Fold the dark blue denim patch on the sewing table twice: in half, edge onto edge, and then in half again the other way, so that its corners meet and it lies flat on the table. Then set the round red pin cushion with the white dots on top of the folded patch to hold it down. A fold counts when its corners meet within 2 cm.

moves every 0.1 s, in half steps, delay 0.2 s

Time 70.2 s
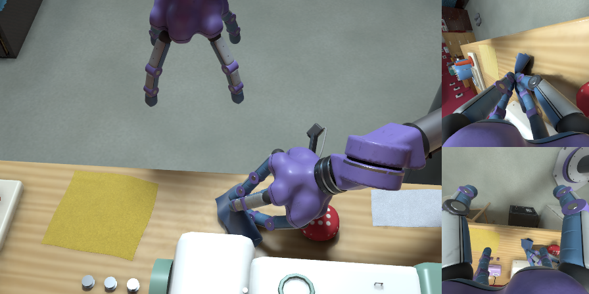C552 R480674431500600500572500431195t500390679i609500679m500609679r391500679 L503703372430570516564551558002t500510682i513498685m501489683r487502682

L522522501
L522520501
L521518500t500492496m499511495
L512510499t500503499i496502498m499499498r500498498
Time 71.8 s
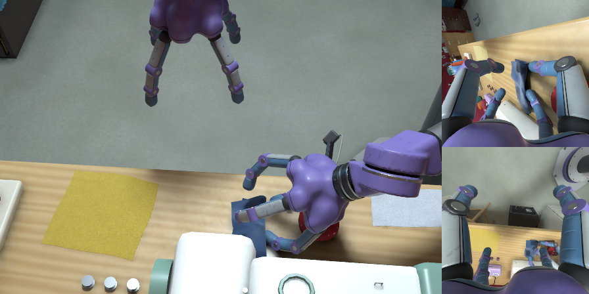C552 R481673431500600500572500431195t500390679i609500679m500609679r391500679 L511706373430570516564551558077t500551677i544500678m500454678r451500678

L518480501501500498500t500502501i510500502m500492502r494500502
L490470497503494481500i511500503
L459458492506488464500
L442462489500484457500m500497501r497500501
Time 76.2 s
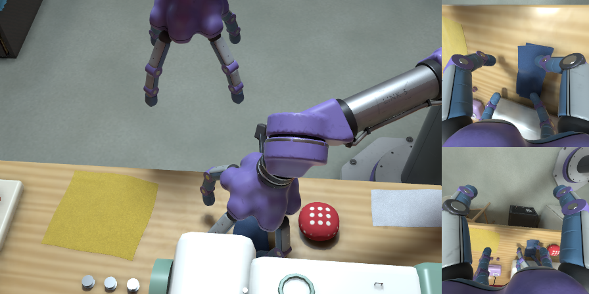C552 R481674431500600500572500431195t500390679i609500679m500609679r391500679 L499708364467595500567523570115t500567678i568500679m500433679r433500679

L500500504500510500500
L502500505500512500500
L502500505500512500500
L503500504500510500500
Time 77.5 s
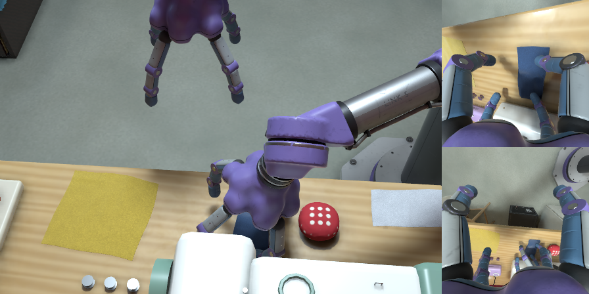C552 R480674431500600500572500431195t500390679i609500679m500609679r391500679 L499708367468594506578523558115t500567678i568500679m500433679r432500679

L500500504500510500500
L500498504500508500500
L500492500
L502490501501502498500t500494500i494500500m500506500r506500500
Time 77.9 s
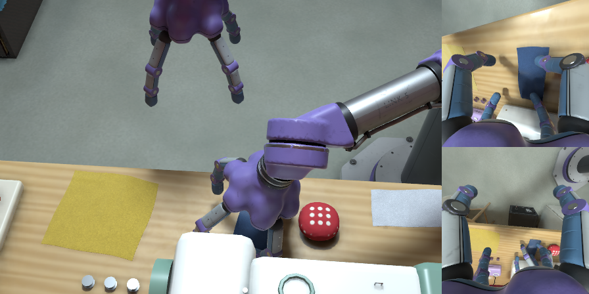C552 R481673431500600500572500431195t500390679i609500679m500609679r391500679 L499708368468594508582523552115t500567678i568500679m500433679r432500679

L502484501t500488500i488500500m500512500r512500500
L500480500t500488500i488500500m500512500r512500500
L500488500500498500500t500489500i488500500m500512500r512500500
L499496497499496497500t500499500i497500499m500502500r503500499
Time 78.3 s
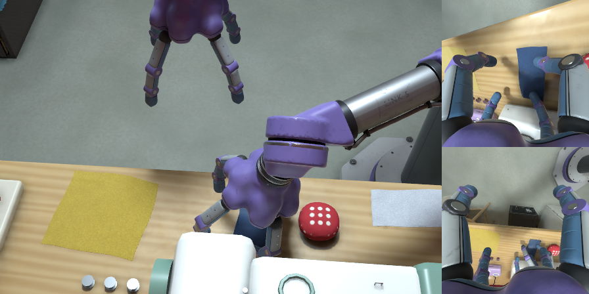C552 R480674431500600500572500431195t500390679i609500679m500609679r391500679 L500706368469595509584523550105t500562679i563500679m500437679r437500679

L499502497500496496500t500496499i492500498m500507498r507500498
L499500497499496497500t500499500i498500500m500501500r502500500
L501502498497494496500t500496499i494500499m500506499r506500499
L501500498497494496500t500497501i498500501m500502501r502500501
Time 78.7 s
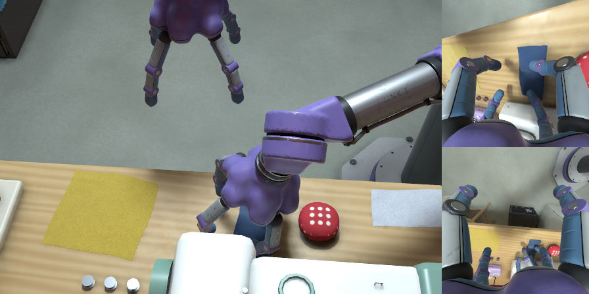C552 R480674431500600500572500431195t500390679i609500679m500609679r391500679 L499704368470595508583522552087t500554678i553500678m500447678r447500678

L499500497500496496500t500499500i498500500m500502500r502500500
L501502498500496496500t500496500i493500499m500506499r506500499
L499500497499496497500t500499500i498500500m500501500r501500500
L501502498499496497500t500496499i495500499m500505499r505500499
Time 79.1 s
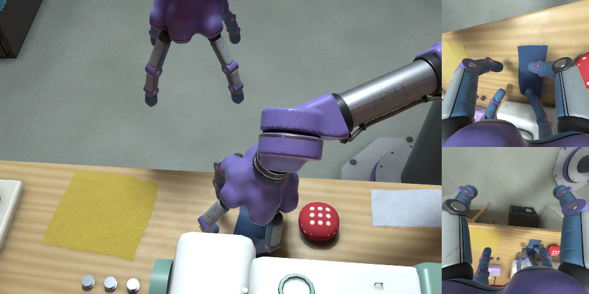C552 R480673431500600500572500431195t500390679i609500679m500609679r391500679 L500704367472596506582520554079t500550678i549500678m500451678r451500678

L499498497499496497500t500501501i504500501m500498501r497500501
L500500500
Li504500501m500497501
hold
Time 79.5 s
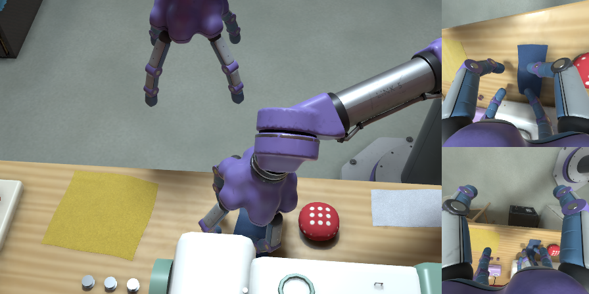C552 R480674431500600500572500431195t500390679i609500679m500609679r391500679 L500704366474597505580518557073t500547678i545500678m500454678r455500678

hold
L503512499500498500500
L504524497500496500500
L504526497500494500500
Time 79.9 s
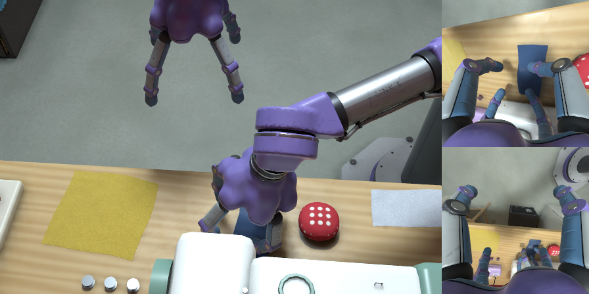C552 R481674431500600500572500431195t500390679i609500679m500609679r391500679 L500705367474597505580518557078t500549679i549500679m500452679r452500679

L503518499
L503510499500498500500
hold
hold
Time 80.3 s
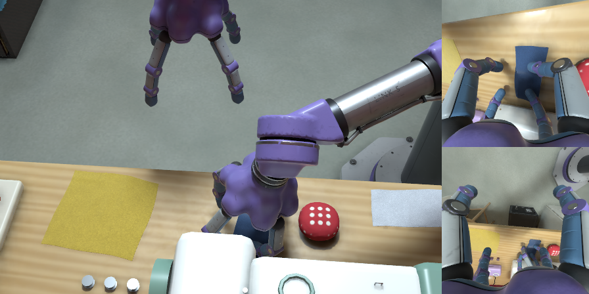C552 R480674431500600500572500431195t500390679i609500679m500609679r391500679 L501709366475597504578518559078t500549679i549500679m500452679r452500679

hold
L500502500
L500506500
L500506500
L500508500
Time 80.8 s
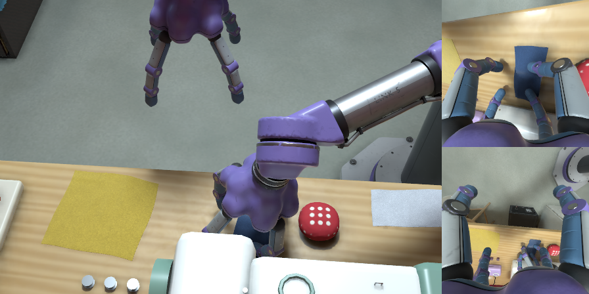C552 R481674431500600500572500431195t500390679i609500679m500609679r391500679 L501710366474597504578518560078t500549679i549500679m500452679r452500679

hold
Lt500501500
hold
hold
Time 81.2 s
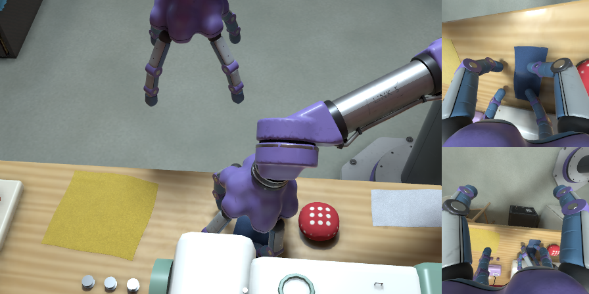C552 R481673431500600500572500431195t500390679i609500679m500609679r391500679 L501710366475597504578518560077t500548679i549500679m500452679r452500679

L502508501t500496500i495500500m500504500r504500500
L506510501
L507512499i495500500m500505500r504500500
L507512499t500497501i495500500m500505500r504501501
L507512499t500497501i495500500m500504500
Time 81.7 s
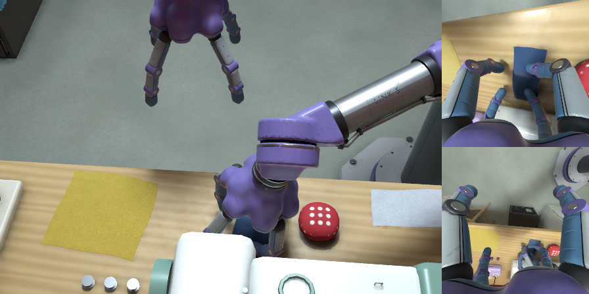C552 R481673431500600500572500431195t500390679i609500679m500609679r391500679 L501710366475597504578518560070t500544678i545500679m500455679r455499678

L507510499t500497501i495500500m500505500r504501501
L507510499t500497500i495500500m500505500r504501500
L507510499t500497500i495500500r504501500
Lt500497501i495500500m500505500r504501500
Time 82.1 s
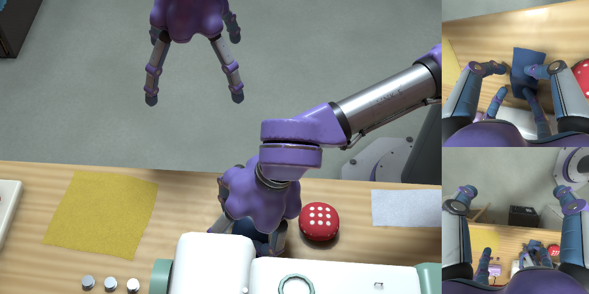C552 R481673431500600500572500431195t500390679i609500679m500609679r391500679 L502711366475597504578518560059t500539678i539500679m500460679r460499679

L507510499t500498501i495500500m500505500r504501501
Lt500498501i495500500r503501501
L507508499t500497501i495500500m500505500r504501501
L507510499t500497501i495500500m500505500r504502500
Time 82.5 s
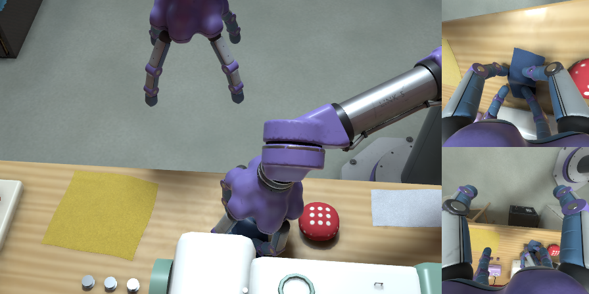C552 R481673431500600500572500431195t500390679i609500679m500609679r391500679 L503711366475597504578518560049t500534678i534500679m500465679r465499678

Lt500497501i495500500m500505500r504502500
L507510499t500497501i495500500m500505500r504501500
Lt500497501i495500500m500505500r504501501
L507508499t500497501i494500500m500505500r504501501
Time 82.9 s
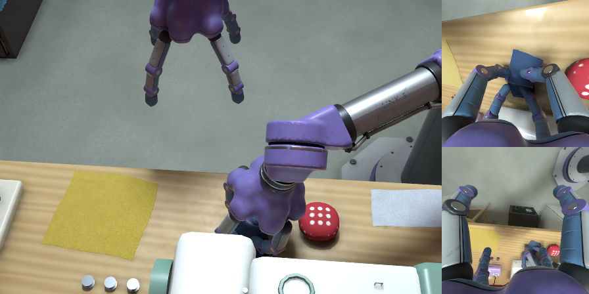C552 R481673431500600500572500431195t500390679i609500679m500609679r391500679 L504711366475597504578518560037t500528678i528500679m500471679r471499678

L507508499t500497501i494500500m500505500r504501501
L507510499t500496501i494500500m500505500r504501501
L507510499t500496500i494500499m500505499r505501500
Lt500496500i493500499m500506499r505501500
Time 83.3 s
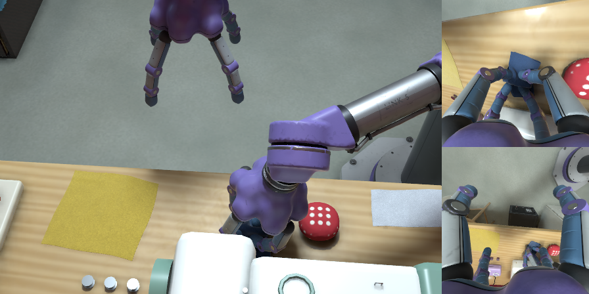C552 R481673431500600500572500431195t500390679i609500679m500609679r391500679 L505711366474597504578518560026t500522678i522500680m500477679r477499679

L506510501t500496501i494500499m500505500r505501500
L507508499t500497501i494500499m500505500r504501500
L507508499t500497501i494500500m500505500r504501501
L505508498t500496500i494500499m500506499r504501500
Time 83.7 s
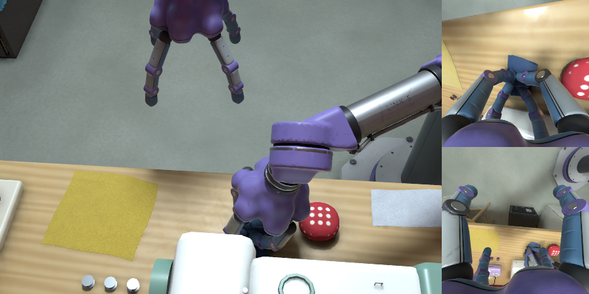C552 R481673431500600500572500431195t500390679i609500679m500609679r391500679 L506712366474597504578518560014t500515678i516500679m500482679r484499678

L507510499t500496500i493500499m500507499r505502500
L507510499t500500499i496500498m500508498r506502499
Lt500497499i493501497m500507497r505502498
Lt500493497i487500494m500512494r509502495
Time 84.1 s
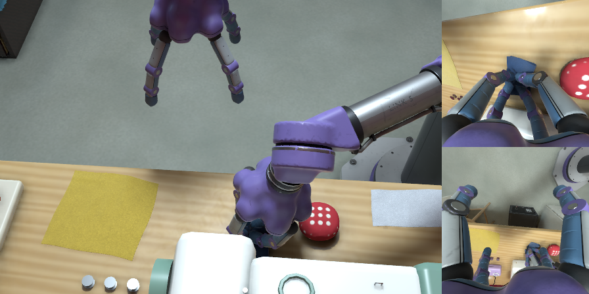C552 R481673431500600500572500431195t500390679i609500679m500609679r391500679 L506711365474596504578519560011t500513680i515499681m500483681r486498680

Lt500491496i485500492m500513492r511502493
Lr511503494
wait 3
L503496499
L503480499
L500458500
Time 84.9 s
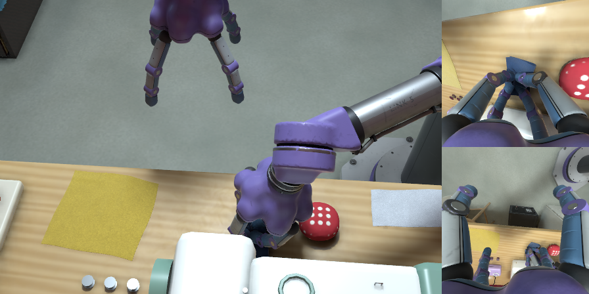C552 R481673431500600500572500431195t500390679i609500679m500609679r391500679 L506711365474597504578518560009t500513679i514499681m499484680r487497679

L500444500m501512494
L500446500
L502458501
L500476500
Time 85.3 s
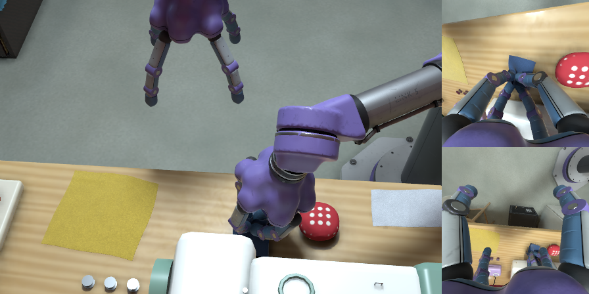C552 R480674431500600500572500431195t500390679i609500679m500609679r391500679 L507704365474597504578519560009t500513679i514500681m499485680r487497679

L500492500
hold
hold
hold
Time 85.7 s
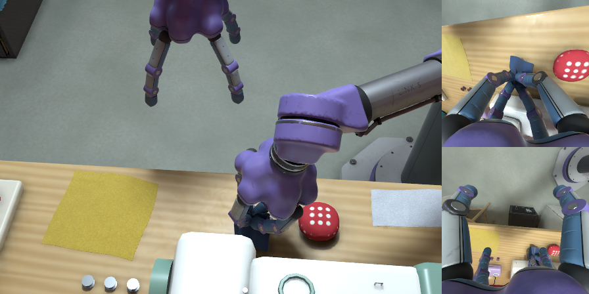C552 R480673431500600500572500431195t500390679i609500679m500609679r391500679 L507698365474597504578518560008t500513679i514500681m499485680r487497679

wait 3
L493494505511482508500
L487490511522464519500
L483490514529452522500
L482492516535448524500
L480494516540448524500
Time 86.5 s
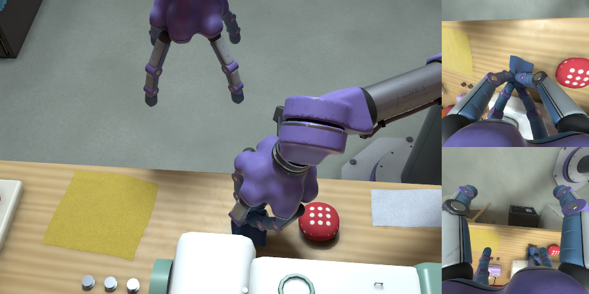C552 R481674431500600500572500431195t500390679i609500679m500609679r391500679 L505697367468594507569518570008t500513679i514500681m499485680r487497679

L481498519540448524500
L481498519542448523500
L481500519547446523500
L479500518548448521500
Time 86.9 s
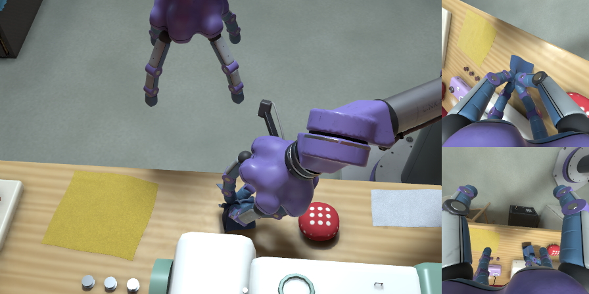C552 R481674431500600500572500431195t500390679i609500679m500609679r391500679 L500695370449584515535504594008t500513679i514500681m499486679r487497679

L479502518548450521500
L481504519546452520500
L483506518547456519500
L483508518545460518500
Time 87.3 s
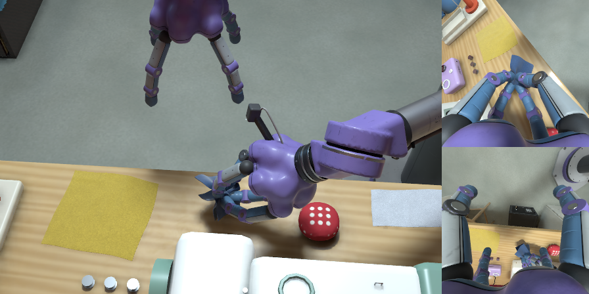C552 R480674431500600500572500431195t500390679i609500679m500609679r391500679 L495695374431570518499474596007t500513679i514500681m499486679r487497679

L483512514540464515500
L493526510525478509500
L501538503
L512542495500500500500
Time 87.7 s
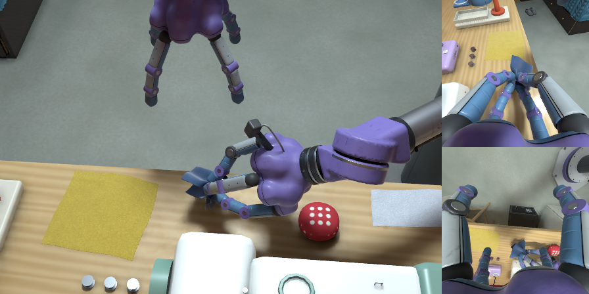C552 R481674431500600500572500431195t500390679i609500679m500609679r391500679 L491696378418555516477443579007t500513679i514500681m499486679r487497679

L518536492497500496500
L529530488498500492500
L534522484496502486500
L536518483496504482500
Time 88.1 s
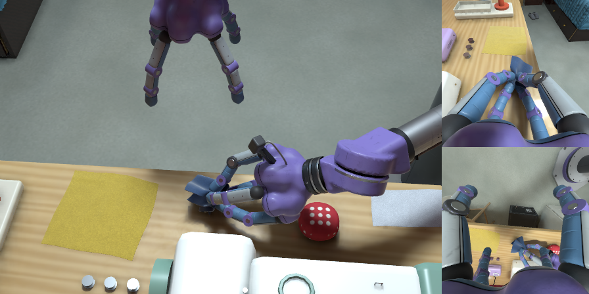C552 R481673431500600500572500431195t500390679i609500679m500609679r391500679 L493704377417554515475441576007t500513679i514500681m499486679r487497679

L535514485497504480500
L534512484497502480500
L530510487497502485500
L518506492499502490500
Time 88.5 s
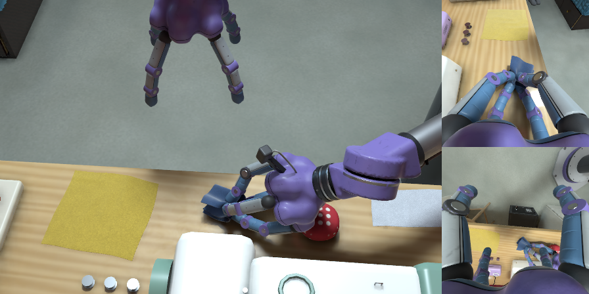C552 R480674431500600500572500431195t500390679i609500679m500609679r391500679 L500708374424564515470445578007t500513679i514500681m499486679r487497679

hold
hold
hold
L497498501t500495496i489500493m501508495r507503495
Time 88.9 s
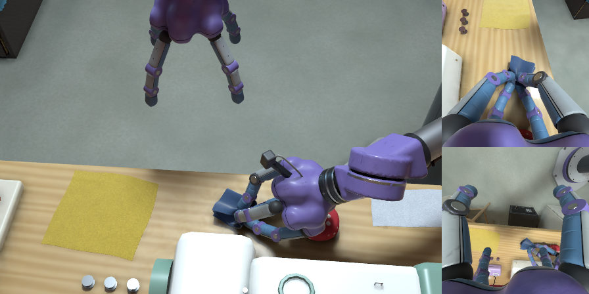C552 R480674431500600500572500431195t500390679i609500679m500609679r391500679 L505710372429569515466449579007t500513679i514500681m499486679r487497679

L497496501t500505499i501500497m501496498r495503498
L497496501t500517500i515500498m501484500r482503500
L497496501t500518500i520499499m501479501r479502501
L496498500t500516500i519499500m501481501r482501501
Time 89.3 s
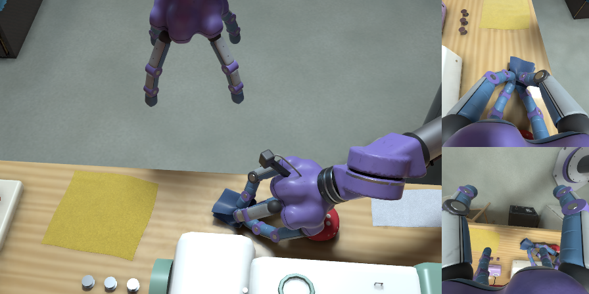C552 R480674431500600500572500431195t500390679i609500679m500609679r391500679 L504709372430569515466449579012t500516678i515501679m499485678r485499678

L496498500i511500500m500490500
L497496501t500503500i504500500m500497500
Lr499500500
L508492498
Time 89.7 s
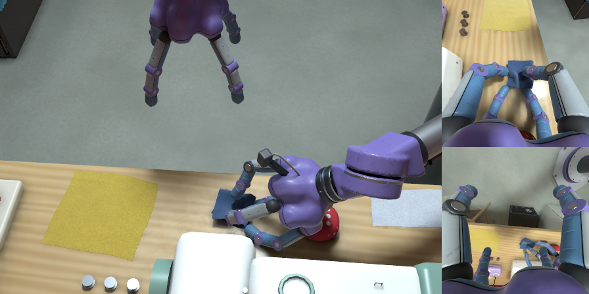C552 R480674431500600500572500431195t500390679i609500679m500609679r391500679 L504709372430569515466449579049t500534679i534500679m500466679r466500679

L517486493
L521482491
L519482490
L519482490
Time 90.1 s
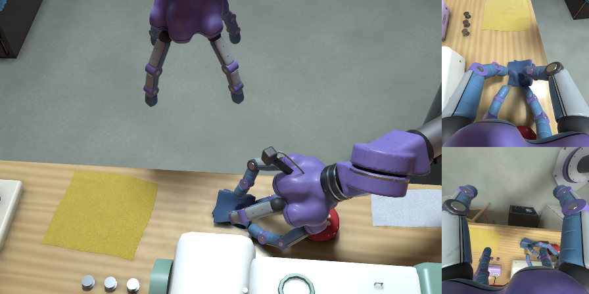C552 R481673431500600500572500431195t500390679i609500679m500609679r391500679 L506706372430570515466449579050t500535679i535500679m500465679r465500679

L521484491
hold
hold
L500500500
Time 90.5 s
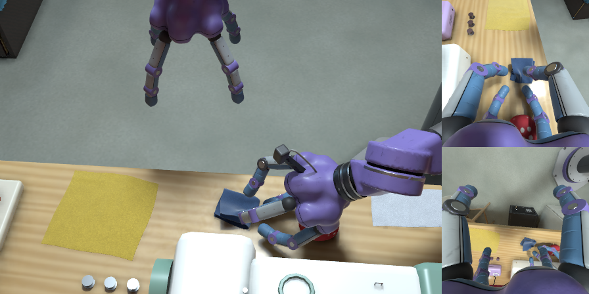C552 R481673431500600500572500431195t500390679i609500679m500609679r391500679 L510703370430570515466449579050t500535679i535500679m500465679r465500679

hold
hold
hold
hold
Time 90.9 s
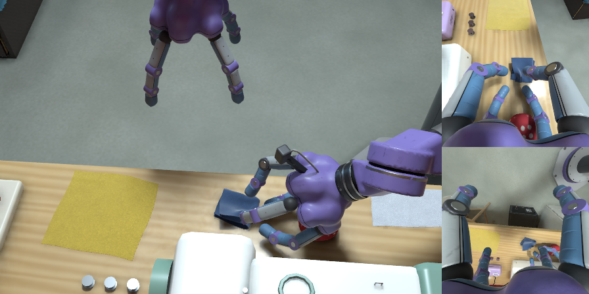C552 R481673431500600500572500431195t500390679i609500679m500609679r391500679 L510703370430569515466449579050t500535679i535500679m500465679r465500679

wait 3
L483492507497500489500t500490500i490500500m500505500r510500500
L466486516494500477500
L456482519495500472500t500495500i495500500m500505500r505500500
L459488521495500472500t500497500i496500500m500505500r504500500
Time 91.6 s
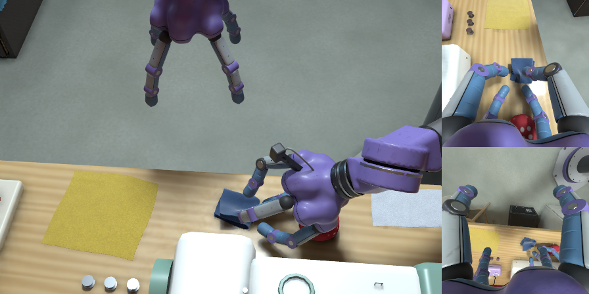C552 R481673431500600500572500431195t500390679i609500679m500609679r391500679 L508702370433573514464452580043t500530679i531500679m500467679r469500679

L457494520495500472500m500505500
L455500521493500471500t500498499i497500499m500503499r503500499
L455506521494500474500t500494497i492500496m500507496r508500496
L459508521493500476500t500500501i499500500m500502500r501500500
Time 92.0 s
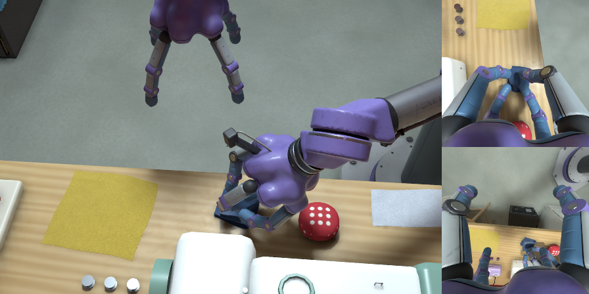C552 R481674431500600500572500431195t500390679i609500679m500609679r391500679 L500701375449585512456463581032t500525679i525500679m500473679r474500679

L475514512495500484500t500501501i501500501r499500501
L490516506
L502522501t500501500i502500501r498500501
L500518500499502502500
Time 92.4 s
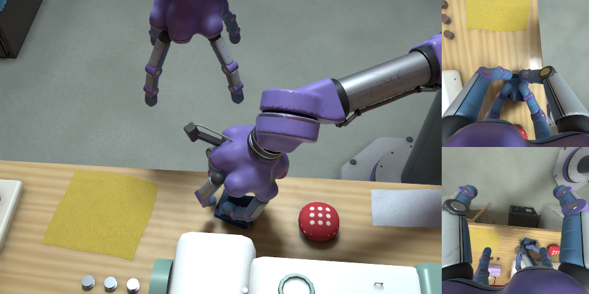C552 R480674431500600500572500431195t500390679i609500679m500609679r391500679 L493703378462592508451472583029t500524679i523500678m500476679r477500678

L501516503499508502500
L500510504500510500500
L499506506500512500500
L498504508500514500500
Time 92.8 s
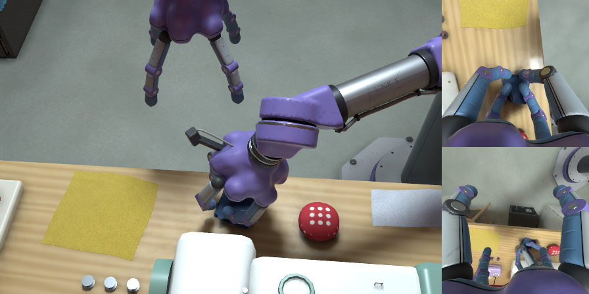C552 R480673431500600500572500431195t500390679i609500679m500609679r391500679 L493707378462592509454472584030t500525679i524500679m500475679r476500679

L498504508500514500500
L498502508500514500500
L501502507500514500500
L500500504500512500500
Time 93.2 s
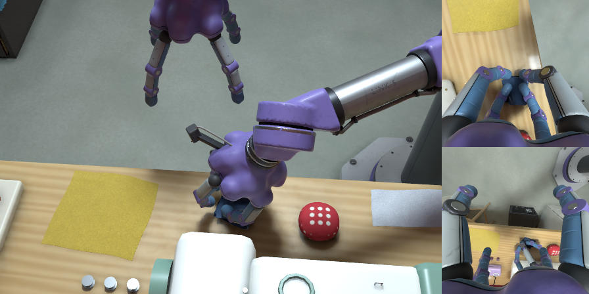C552 R481673431500600500572500431195t500390679i609500679m500609679r391500679 L493708380463592512461473588030t500525679i524500679m500475679r476500679

L500500504502508501500
hold
hold
hold
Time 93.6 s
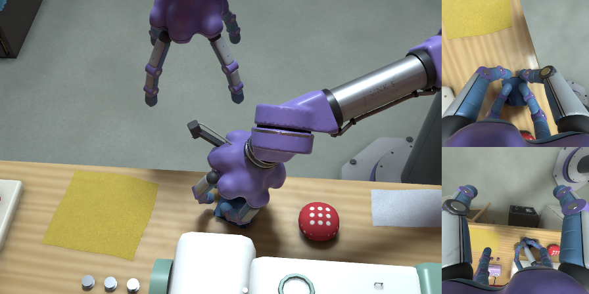C552 R480674431500600500572500431195t500390679i609500679m500609679r391500679 L493708381464592516469472591030t500525679i524500679m500475679r476500679

L500504500500502500500
L499508502
L499508502500504500500
L499506502
hold
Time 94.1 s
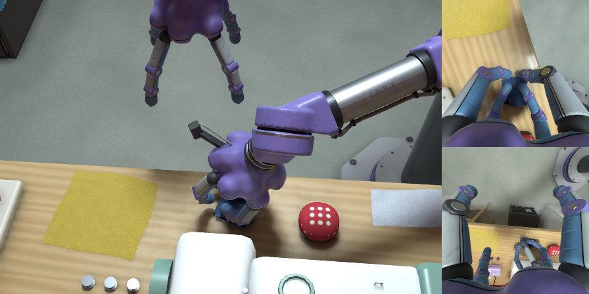C552 R480673431500600500572500431195t500390679i609500679m500609679r391500679 L493709381464592516470472591030t500525679i524500679m500475679r476500679

hold
hold
L502502501
L502504501
L500504500
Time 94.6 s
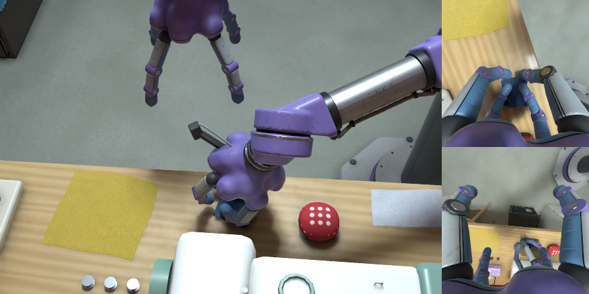C552 R480674431500600500572500431195t500390679i609500679m500609679r391500679 L493710382464592517471472592030t500525679i524500679m500475679r476500679

L500504500
L500504500
L500504500m500499500
L500504500
